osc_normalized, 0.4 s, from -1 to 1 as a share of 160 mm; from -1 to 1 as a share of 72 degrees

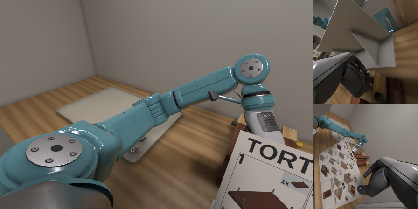R 419 -200 383, 0 0 -100, 50 87 0, 17, tips 15 24 124, 15 69 125, 7 44 74. L 470 157 104, 5 -5 -100, 41 91 -2, 4, tips 18 -33 106, 19 -58 108, 7 -45 63. Base. Head 60 31. Camera 164 78 408, 43 74 -52, 87 -50 0

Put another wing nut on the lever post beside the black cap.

[0.000, 0.000, 0.000, 0.000, 0.000, 0.000, 0.64, 0.000, 0.000, 0.000, 0.000, 0.000, 0.000, 0.000, 0.000, 0.000, 0.000, 0.000, 0.000, 0.000, 0.000, 0.000, 0.81, 0.003, 0.039, 0.008, -0.008, -0.061, 0.017, 0.000, 0.000, 0.000, 0.000, 0.000, 0.000, 0.000, 0.000]
